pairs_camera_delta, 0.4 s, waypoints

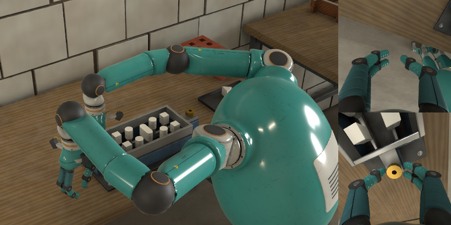R -223 113 1768, -2 82 58, 29 56 -78, 39, tips 0 -29 146, 12 27 147, -12 27 147. L -240 199 1495, -1 82 58, 62 -44 64, 24, tips 0 21 146, 12 -20 146, -12 -20 147. Base. Camera 2059, 2 -82 -58

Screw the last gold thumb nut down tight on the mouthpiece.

R: position x=+0 y=+0 z=-1 rotation rx=+0.9 ry=-39.5 rz=-27.9 grip=+1 thumb thumb_x=+0 thumb_y=+0 thumb_z=+0 index index_x=+0 index_y=+0 index_z=+0 middle middle_x=+0 middle_y=+0 middle_z=+0 | L: position x=+0 y=+0 z=-1 rotation rx=+0.1 ry=+0.4 rz=+0.5 thumb thumb_x=+0 thumb_y=+0 thumb_z=-1 index index_x=+0 index_y=-1 index_z=-1 middle middle_x=+0 middle_y=-1 middle_z=-1 | base forward=+0 left=+0 turn_left=+0.0
